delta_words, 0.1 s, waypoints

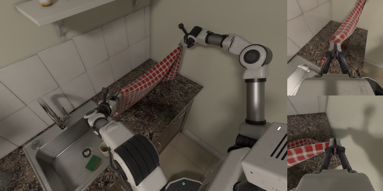R 239 553 922, -14 68 72, 84 -30 46, 3. L -159 606 512, 30 35 89, 94 1 -33, 3. Camera 1835, -3 76 64, 100 3 0

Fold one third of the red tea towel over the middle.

R right 39 down 49 near 37 tipnear 8 cw 4 tipright 11 open 4 L right 35 down 43 near 34 tipnear 2 cw 10 tipleft 1 close 3
